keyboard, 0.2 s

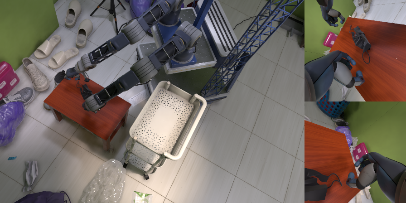R -268 1432 765, -1 100 0, -100 -1 -8, 13, tips 14 21 91, 14 58 91, 5 37 62, -9 34 55. L -131 1422 564, 23 95 -19, 73 -30 -61, 13, tips 14 -22 90, 14 -57 91, 6 -37 62, -8 -34 56. Camera 1842, 14 90 41, 99 -16 0

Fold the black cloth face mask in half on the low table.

R> d1 r9 w2 x1 L> a3 r9 s3 k1 l1
